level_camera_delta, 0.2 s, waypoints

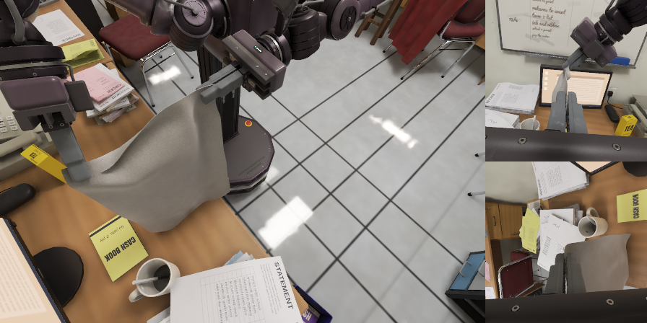R -208 293 137, 16 79 -60, -52 58 63, 2. L -42 266 266, -77 11 -63, -63 -4 77, 2. Camera 712, 5 88 48, 100 -6 0

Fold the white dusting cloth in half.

R498499502500500500502 L498499502500500500499
